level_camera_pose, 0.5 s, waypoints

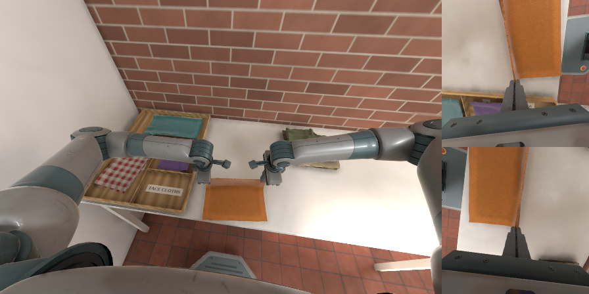R 196 660 357, 0 98 18, 3 -18 98, 3. L -60 659 362, 1 98 18, -3 18 -98, 3. Base. Head 8 50. Camera 1577, 0 77 64, 100 0 0
R549665339500598518503482598003 L485665340501598518497518402003 B500500500 E500500

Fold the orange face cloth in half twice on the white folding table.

R547670322501595531503469595001 L484671324501595531497531405001 B501500500 E497500
